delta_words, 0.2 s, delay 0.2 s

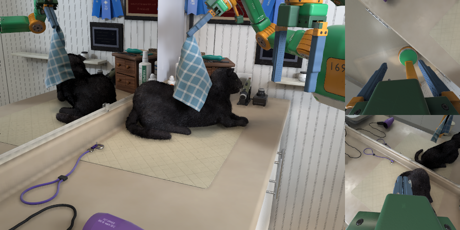R 63 85 1145, -72 69 -10, -12 2 99, 2. L 231 129 626, 0 100 0, -39 0 92, 80. Camera 1357, 1 31 95, 100 -3 0

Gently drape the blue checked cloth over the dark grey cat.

R left 9 down 35 away 50 cw 7 close 2 L right 0 tipaway 0
